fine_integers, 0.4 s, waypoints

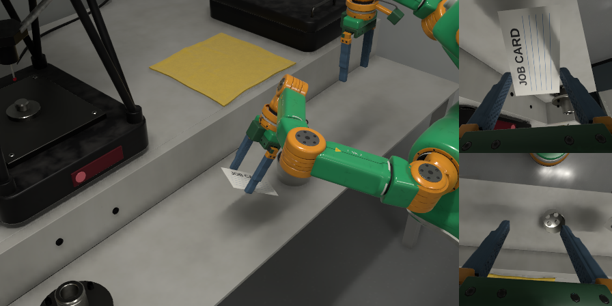R 388 -88 324, 0 0 -100, 0 100 0, 80. L 447 243 170, 22 45 -87, -90 43 0, 75. Camera -199 964 975, 55 -58 -61, -74 -68 -2
38777,-8831,32364,-11,-31393,25,8000,44714,24316,16955,-14273,22616,3746,7527

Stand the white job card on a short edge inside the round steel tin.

38776,-8851,32367,-4,-31397,27,8000,46534,16376,17409,-9012,21718,3917,7198
